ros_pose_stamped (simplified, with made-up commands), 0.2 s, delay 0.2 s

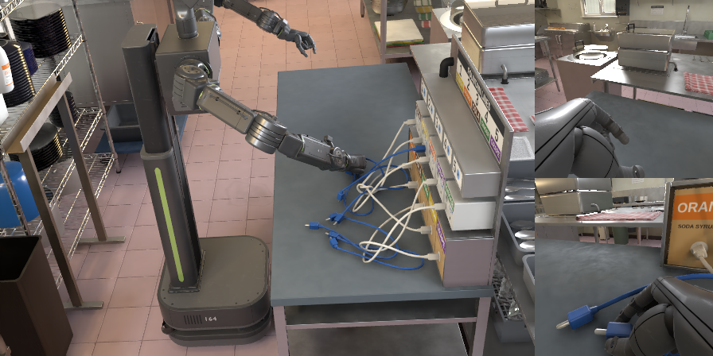R 566 -126 12, -5 69 -72, 100 8 0, 6, tips 13 25 105, 16 49 106, 6 38 52, -9 36 47, -18 35 43. L 446 355 228, 42 -50 -76, -77 -64 0, 17, tips 13 -19 104, 13 -60 105, 5 -37 62, -8 -34 56, -18 -33 50. Base. Camera 412 -1928 1178, -7 83 -55, 100 2 -9
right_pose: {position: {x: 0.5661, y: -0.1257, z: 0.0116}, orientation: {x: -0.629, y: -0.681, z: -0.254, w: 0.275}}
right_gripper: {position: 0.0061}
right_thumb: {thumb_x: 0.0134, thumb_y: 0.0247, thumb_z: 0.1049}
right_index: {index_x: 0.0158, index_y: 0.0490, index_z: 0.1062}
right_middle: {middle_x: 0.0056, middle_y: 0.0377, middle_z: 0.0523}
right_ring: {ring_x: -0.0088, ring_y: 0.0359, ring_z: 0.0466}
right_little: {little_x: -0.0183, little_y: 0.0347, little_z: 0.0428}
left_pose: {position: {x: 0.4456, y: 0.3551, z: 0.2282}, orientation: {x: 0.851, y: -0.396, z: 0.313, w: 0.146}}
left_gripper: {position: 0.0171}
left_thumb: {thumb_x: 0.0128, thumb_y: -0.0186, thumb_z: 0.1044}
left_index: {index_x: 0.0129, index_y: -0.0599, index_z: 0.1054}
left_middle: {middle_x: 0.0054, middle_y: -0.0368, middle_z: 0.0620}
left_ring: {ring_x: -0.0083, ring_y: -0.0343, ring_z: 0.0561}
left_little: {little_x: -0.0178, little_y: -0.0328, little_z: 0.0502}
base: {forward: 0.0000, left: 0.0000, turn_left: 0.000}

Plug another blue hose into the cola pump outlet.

right_pose: {position: {x: 0.5628, y: -0.1250, z: 0.0132}, orientation: {x: -0.622, y: -0.693, z: -0.243, w: 0.272}}
right_gripper: {position: 0.0067}
right_thumb: {thumb_x: 0.0129, thumb_y: 0.0232, thumb_z: 0.1038}
right_index: {index_x: 0.0133, index_y: 0.0553, index_z: 0.1051}
right_middle: {middle_x: 0.0056, middle_y: 0.0365, middle_z: 0.0605}
right_ring: {ring_x: -0.0088, ring_y: 0.0349, ring_z: 0.0508}
right_little: {little_x: -0.0179, little_y: 0.0337, little_z: 0.0474}
left_pose: {position: {x: 0.4457, y: 0.3551, z: 0.2281}, orientation: {x: 0.851, y: -0.397, z: 0.313, w: 0.145}}
left_thumb: {thumb_x: 0.0127, thumb_y: -0.0188, thumb_z: 0.1043}
left_index: {index_x: 0.0127, index_y: -0.0590, index_z: 0.1054}
left_middle: {middle_x: 0.0053, middle_y: -0.0369, middle_z: 0.0619}
left_ring: {ring_x: -0.0083, ring_y: -0.0342, ring_z: 0.0562}
left_little: {little_x: -0.0177, little_y: -0.0328, little_z: 0.0510}
